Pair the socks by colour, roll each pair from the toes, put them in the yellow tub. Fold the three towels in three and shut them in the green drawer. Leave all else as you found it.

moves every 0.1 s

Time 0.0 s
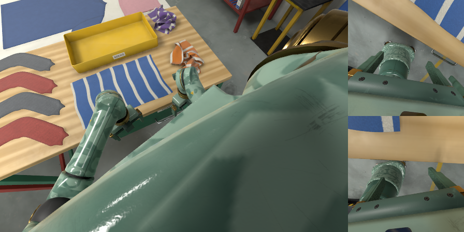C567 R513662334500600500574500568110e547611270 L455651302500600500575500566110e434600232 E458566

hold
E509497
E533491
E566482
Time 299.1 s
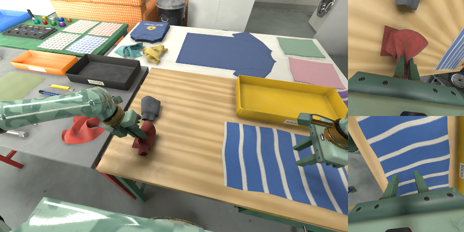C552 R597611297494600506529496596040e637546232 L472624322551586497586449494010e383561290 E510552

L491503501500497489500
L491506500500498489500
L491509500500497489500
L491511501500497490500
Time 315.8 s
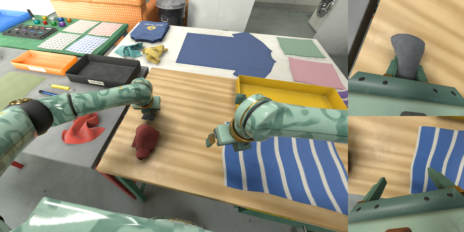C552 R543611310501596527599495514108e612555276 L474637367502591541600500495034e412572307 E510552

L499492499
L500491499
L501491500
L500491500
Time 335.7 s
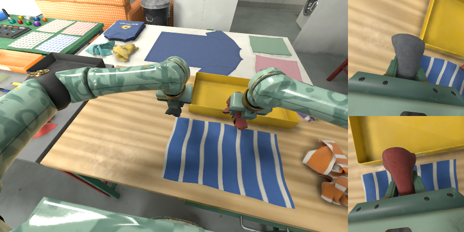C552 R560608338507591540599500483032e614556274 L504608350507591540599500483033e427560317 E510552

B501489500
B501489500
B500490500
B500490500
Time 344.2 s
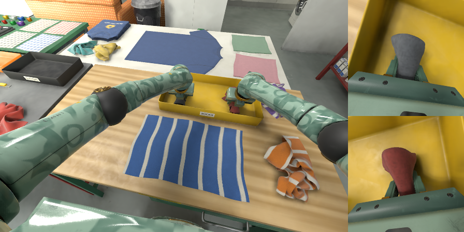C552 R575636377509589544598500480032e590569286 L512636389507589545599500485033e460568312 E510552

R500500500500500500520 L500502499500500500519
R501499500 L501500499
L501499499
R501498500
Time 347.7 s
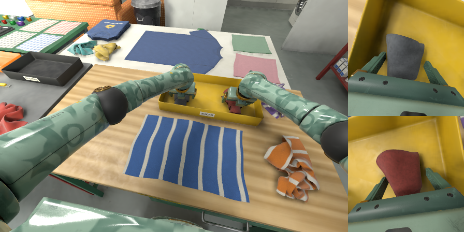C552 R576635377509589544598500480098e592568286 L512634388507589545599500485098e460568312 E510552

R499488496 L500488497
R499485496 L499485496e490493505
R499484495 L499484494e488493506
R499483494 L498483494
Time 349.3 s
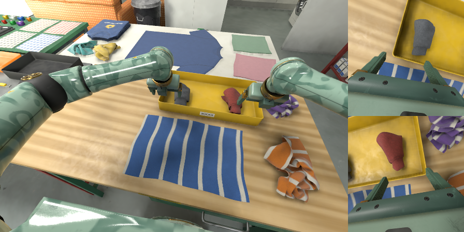C552 R580610348508592537598500480098e619556269 L492611366506592538599500484098e422561315 E510552

R521498457492500502500e524488471 L455500475492501501500
R523499456492500502500 L452500475491501502500
R523499457492500502500 L453500475491501502500
R523500458491500502500 L455501476492501501500
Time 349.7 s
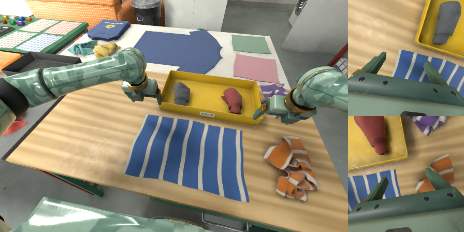C552 R589609329505596528598500480098e629552255 L471611355505596527598500482098e403558309 E510552

R523500460492500501500 L456501478492501501500
R521500465493500501500 L460500481492501501500
R518500469493500501500 L465500483493501502500
R515500475494500501500 L472501486495501501500
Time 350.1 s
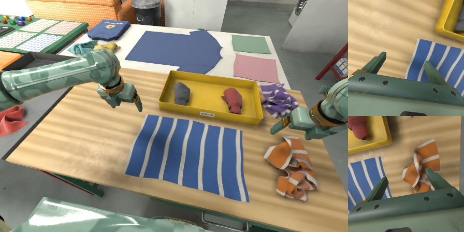C552 R598609313503598518598500481098e634548243 L454611347503598518598500481098e390555300 E510552

R512500480495500501500 L478501489496500501500
R506500489 L488500494
hold
L500500500499500500500
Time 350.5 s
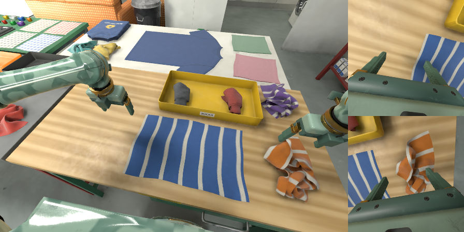C552 R601609308502599514598500481098e636547238 L448611344503599514598500480098e386554296 E510552

hold
hold
hold
B498504493
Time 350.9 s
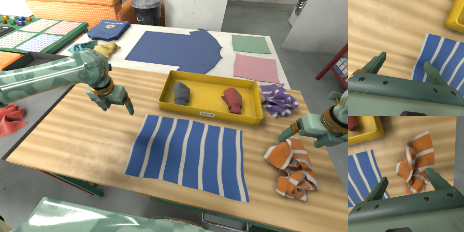C552 R601609308502599514598500481098e635547239 L448611344503599514598500480098e386554296 E510552

B495511481
B492518469
B489525457
B487531446
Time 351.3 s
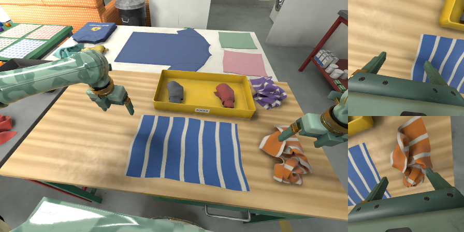C552 R601609308502599514598500481098e637547242 L448611344503599514598500480098e386554295 E510552

L499500500 B486536438
B484540432
B483542428
R500499499 B483544425
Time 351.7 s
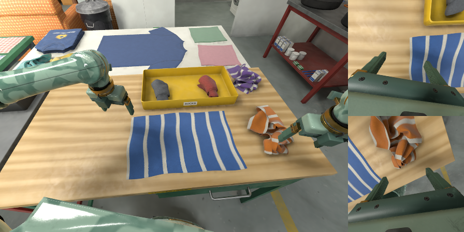C552 R601609308503599514598500481098e637547243 L448611344503599514598500480098e386554294 E510552

B483542429
B483541430
B485537437
B487532446
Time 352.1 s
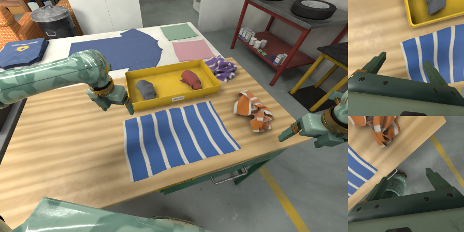C552 R601608308503599514598500481098e637547242 L448611344503599514598500480098e386554295 E510552

B489526455
B492519468
B495512480
B498505492
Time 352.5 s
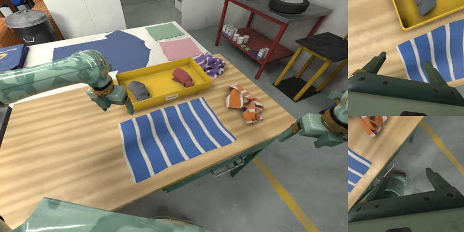C552 R602608308503599514598500481098e636547239 L448611344503599514598500480098e386554296 E510552

hold
hold
hold
R498499499500500500460 L499500499500500500460
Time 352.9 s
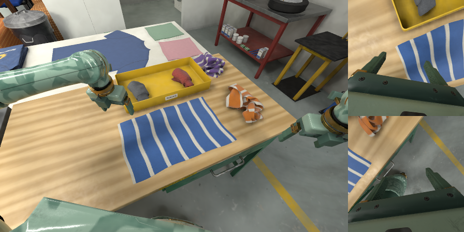C552 R601609308503599514598500480098e636547238 L448611344503599514598500480098e386554297 E510552

R490500500500499500460 L499500499500498500460
R480500501499497499460 L499500500499496499460
R472500501499496499460 L499500500499494499460
R467500500499496499468 L498501499499493499467
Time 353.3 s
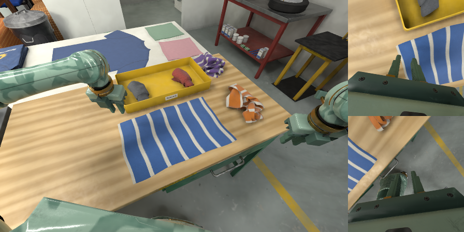C552 R592609308503599513599499485024e634548243 L448612344503599513599499487024e386554296 E510552

R464501499499496499500 L498501499498493499500
R460501499499495499500 L498501499498492498500
R457501500498494499500 L498502499499492498500
R453501499498494499500 L497503499498492499500
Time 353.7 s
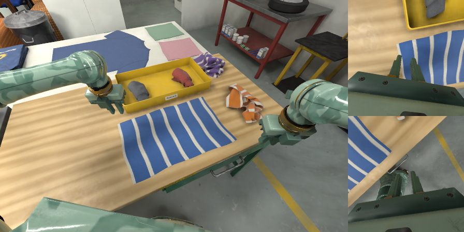C552 R574609308504599511600497493024e629551256 L447613344504599510600496499024e385554296 E510552

R453501498498494499500 L497502499498492499500
R452501497499494499500 L498502499499492499500
R451502497499494499500 L498503499499492498500
R452502496498494500500 L498503499498493498500
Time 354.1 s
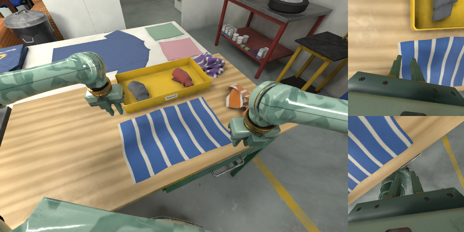C552 R552610308505599509600495502024e617552272 L446614343505600508599494512024e385554296 E510552

R454501496498494500500 L498502499498494499500
R454502495499494499500 L498502498499494499500
R455502494499495499500 L498503498499494499500
R454502493499495500500 L498504498499495499500
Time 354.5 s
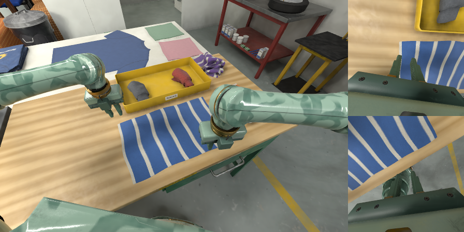C552 R532611305506600507599493511024e601552286 L445615343505600506598493521024e385554295 E510552

R453503493499494500500e458506521 L498504499499496499500
R450504492499493499500e453507519 L498504499499496499500
R449505491499493499500e451506516 L498504498499496499500
R448506490499494500500 L498505498499496499500
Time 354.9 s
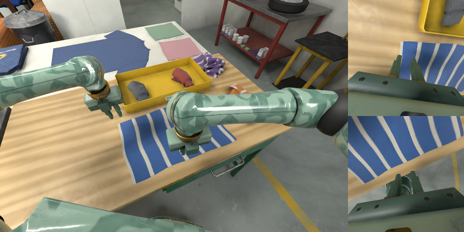C552 R509614302507600505597492521024e580554295 L444617342506600505596492527024e384554294 E510552

R449507489499494500500 L498506498499496499500
R452507490499494500500 L499505499499496499500
R454508490499494500500e454510499 L499506499499496499500
R457509490499494500500e457512495 L499508498499497499500
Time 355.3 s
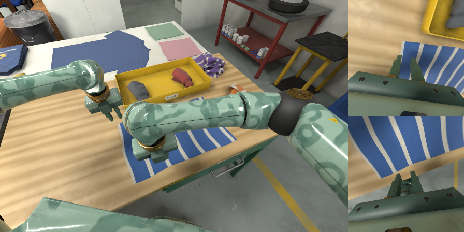C552 R488617298508600504595491529024e558557297 L443621342508600504594492533024e384555294 E510552

R462510490499495500500e462512493 L499508498500498500500
R466511490500496500500e466510492 L499509499500498500500
R471514491500496501500 L499511499499497499500
R475518491500497501500 L499514500
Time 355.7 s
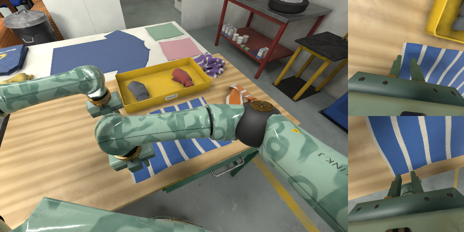C552 R474623294508600503593491536024e542562294 L443625342508600503593491537024e384557293 E510552

R478522491500497500500 L499518500500498500500
R481525492500497501500 L499520500
R485523494500498501500e487522486 L499518500500499500500
R490517496e492533480 L500514500500499500500
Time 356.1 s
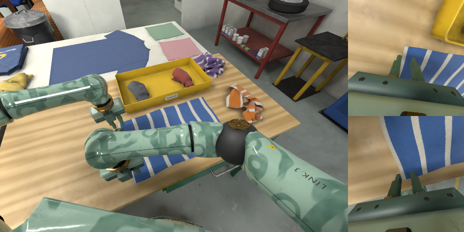C552 R465633291508600503592491539024e533569288 L442634342508600503592492539024e385560293 E510552

R495510498e497527484 L500507500
R500504500e501510494
hold
R501500500500499500500
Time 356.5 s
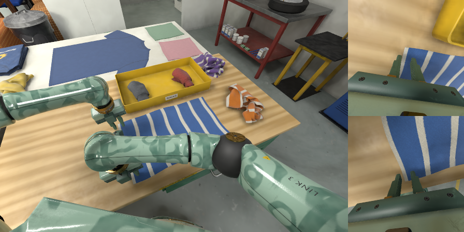C552 R465635290508600503592491539024e532576284 L442635342508600503592492539024e386561293 E510552

L500500499
hold
hold
R500501499 L500501500
R500503499e500506496 L500503500
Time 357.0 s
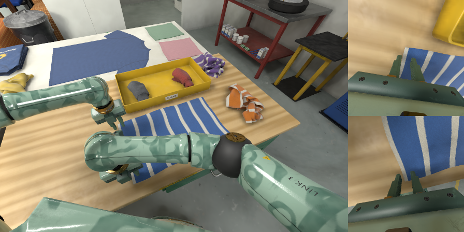C552 R465635290508600503591491539024e532576284 L442635342508600503592492539024e386561293 E510552

R500505499e500509494 L500504500
R500505500e499508494 L500505499
L500505499
L500505500
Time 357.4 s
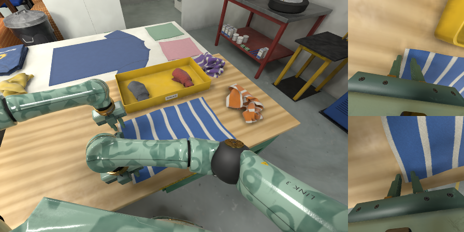C552 R465637290508600503591491540024e532579281 L442638342508600503592492539024e386563293 E510552

R500500499
hold
hold
R500500500500500501500
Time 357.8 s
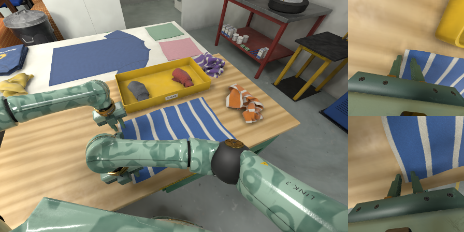C552 R465637290508600503591491540024e532579281 L442638342508600503592492539024e386563293 E510552

R500501500 L500500499
R500502500499500502500 L500501499501499500500
R499503501499501502500
R499503501499501502500 L500501500
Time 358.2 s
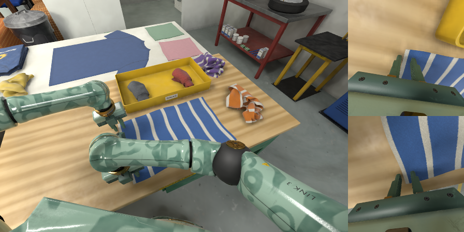C552 R464638291505600502592494539024e533580281 L442638342508600504591491540024e386563293 E510552

R500502501499500502500
R500502500499500502500 L501502500
R500502500499500502500
hold
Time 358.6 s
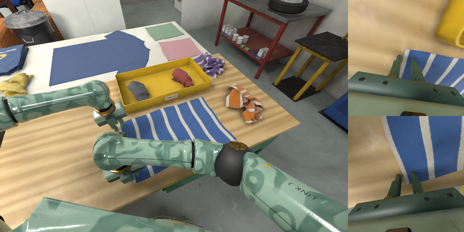C552 R464639291502600501592497539024e534581281 L442638342508600504591492540024e386563293 E510552

hold
R502501501500500500488 L502502501500500500489
R504501502 L504502501
hold
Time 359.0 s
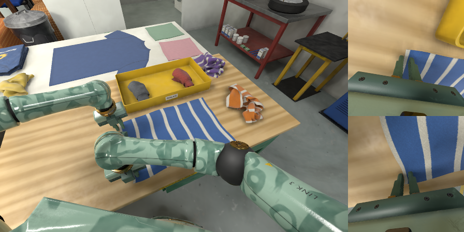C552 R465639291502600501592497539013e535581282 L442639342507600503591492540014e387563294 E510552

L504502501
hold
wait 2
L503501501501500498500
hold
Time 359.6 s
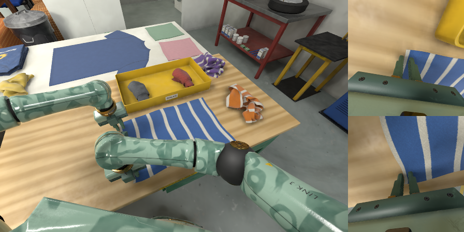C552 R465639291502600501592498539013e535581282 L443639342507600504591492540014e387563294 E510552

hold
hold
R503502501500500500493 L504502502500500500493
R505502502500500500493 L506502502500500500493
L505502502
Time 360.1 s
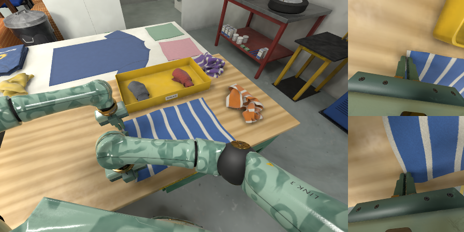C552 R466639292502600501592498539004e536581282 L444639343507600504591492540006e388564295 E510552

R502502502500500499495
R501502501
L500502500500500499490
hold
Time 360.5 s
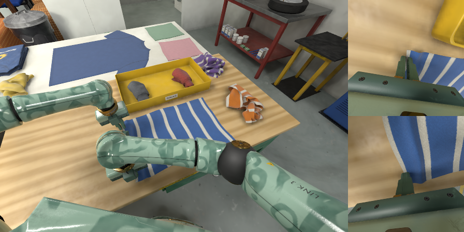C552 R466639292503600501592497539000e536581282 L444638343508600504591491540003e388564294 E510552

hold
hold
L500502500500500501500
R501501501500500500536 L500501500500500501534
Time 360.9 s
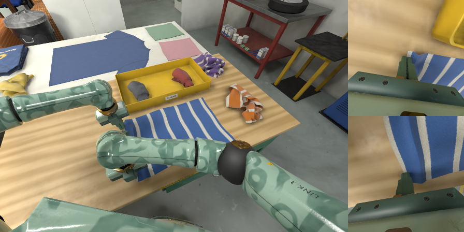C552 R466639292503600501592497539000e536581282 L444638343508600504591491540004e388564294 E510552

R502499501 L501499500500500502500
R502497500500500501500 L500497500499500503500
R501495500 L500495500499500503500
R501494500500500501500 L501494500499500503500
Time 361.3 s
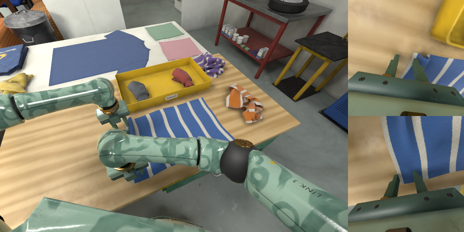C552 R467637292502600501592498539036e537581282 L444637343505600503592494540036e389563295 E510552

R502494500 L502494500498500503500
R502495501499500501500 L502494500498500503500
R501496501 L501496499499500502500
R501497500 L500498499
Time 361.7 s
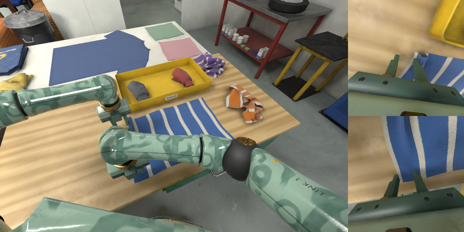C552 R467635292500600500592500539036e539580283 L445635343501600501592499540036e390562297 E510552

L500498500500500501500
L500499500
hold
R500500499
hold
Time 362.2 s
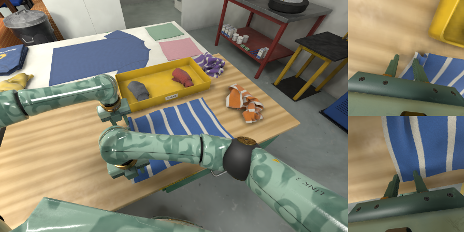C552 R467635292500600500592500539036e539580283 L445635343500600501592500540036e391562298 E510552

L499499499
L497497498
L496496498
L495495498
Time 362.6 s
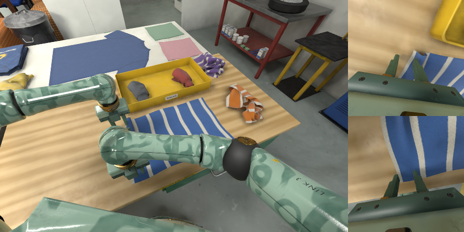C552 R467635292500600500592500539036e539580283 L444634343500600501592500540036e390562297 E510552

L496493498
L499492499
L501492499
L501491500
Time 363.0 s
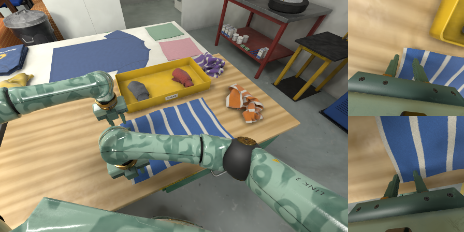C552 R467635292500600500592500539036e539580283 L443630342500600501592500540036e388560296 E510552

L501490500
L502492500
L502495500
L501497500
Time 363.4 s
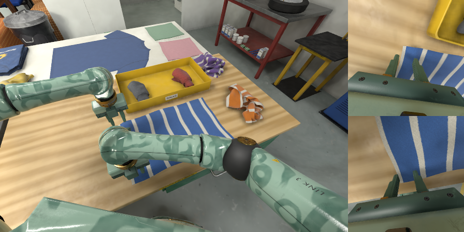C552 R467635292500600500592500539036e539580283 L444628343500600501592500540036e388559297 E510552

L500499500
hold
hold
L501503500
L502507500
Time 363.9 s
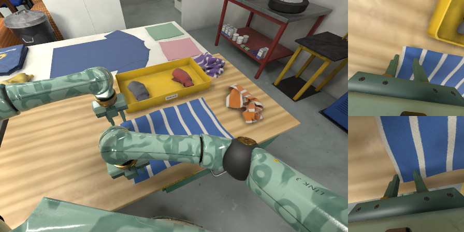C552 R467635292500600500592500539036e539580283 L444628343500600501592500540036e389559297 E510552

R499500500 L502510500
R499501500 L503512501
R500501499 L503512501
R500501499 L502511500
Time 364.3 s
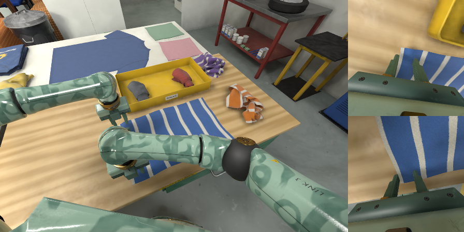C552 R467635292500600500592500539036e539580283 L445633343500600501592500540036e390562298 E510552

R500502499 L501509500
R500503499 L501508500
R501504500 L500507500
R501506500 L500507500
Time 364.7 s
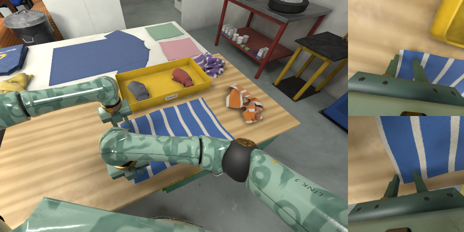C552 R467637292500600500592500539036e539581283 L445637343500600501592500540036e391563298 E510552

R500507500 L500506500
R500505499 L500504499
R500503499
hold
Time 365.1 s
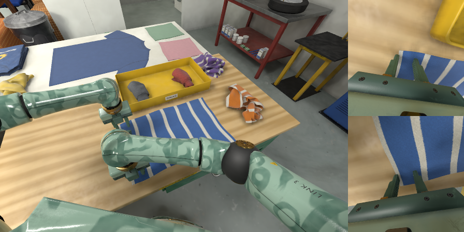C552 R467639292500600500592500539036e538582282 L445639344500600501592500540036e391564298 E510552

hold
R502502501500500500490 L502502500500500500490
R503502501500500500490 L503502501500500500490
R503502501500500500490 L502502501500500499490
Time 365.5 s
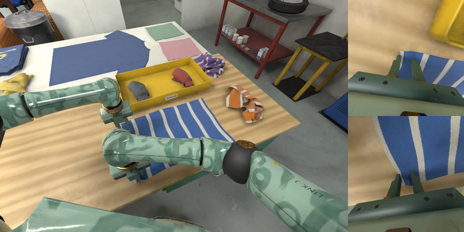C552 R468639292499600500592501539026e539582282 L446638344500600501592500540025e392564298 E510552

R502502501500500499497 L501502500
L500502500500500500497
hold
hold
hold
